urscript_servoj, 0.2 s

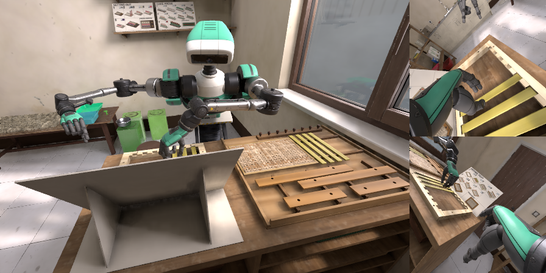R joints 114 115 -91 86 151 -71 -77, 413 -556 112, 38 30 -88, 69 54 48, 72, tips 15 -12 123, 15 105 124, 6 44 74, -10 40 66, -21 39 60. L joints 106 5 -81 79 93 -61 -15, 516 -192 61, 2 -1 -100, -8 100 -2, 24, tips 15 -27 124, 23 -67 125, 7 -66 126, -10 -40 64, -22 -40 58. Torso joints 107. Base. Camera 1113 -103 476, -87 5 -49, 8 100 -4
servoj([1.9828, 2.0129, -1.5875, 1.5077, 2.6310, -1.2312, -1.3464]) # right
rq_move(64) # right
set_thumb([0.015, -0.012, 0.123]) # right
set_index([0.015, 0.105, 0.124]) # right
set_middle([0.006, 0.044, 0.074]) # right
set_ring([-0.010, 0.040, 0.066]) # right
set_little([-0.021, 0.039, 0.060]) # right
servoj([1.8455, 0.0911, -1.4160, 1.3725, 1.6282, -1.0591, -0.2540]) # left
rq_move(191) # left
set_thumb([0.015, -0.027, 0.124]) # left
set_index([0.023, -0.067, 0.125]) # left
set_middle([0.007, -0.066, 0.126]) # left
set_ring([-0.010, -0.040, 0.064]) # left
set_little([-0.022, -0.040, 0.058]) # left
set_torso([0.107])
set_base([0.000, 0.000, 0.0000])

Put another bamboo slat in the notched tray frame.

rq_move(65) # right
set_index([0.015, 0.106, 0.124]) # right
servoj([1.8704, 0.0832, -1.3905, 1.3606, 1.6442, -1.0928, -0.2513]) # left
set_thumb([0.015, -0.028, 0.124]) # left
set_index([0.023, -0.066, 0.125]) # left
set_middle([0.007, -0.066, 0.125]) # left
set_ring([-0.010, -0.041, 0.066]) # left
set_little([-0.021, -0.040, 0.059]) # left
